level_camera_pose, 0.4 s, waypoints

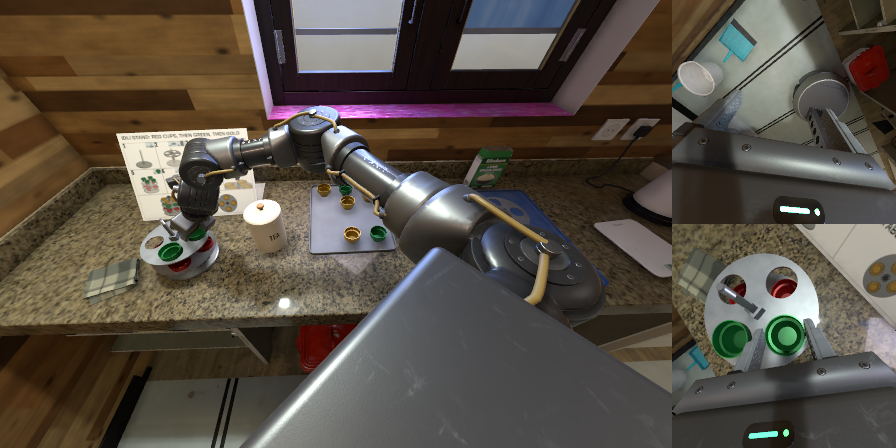R -412 484 431, -53 82 21, 38 1 92, 54. L -531 361 -183, 0 100 0, 73 0 68, 110. Base. Head -43 47. Camera 602, 0 73 68, 100 0 0
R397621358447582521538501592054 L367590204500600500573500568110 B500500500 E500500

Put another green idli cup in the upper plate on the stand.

R397621358447582521538501592064 E501500
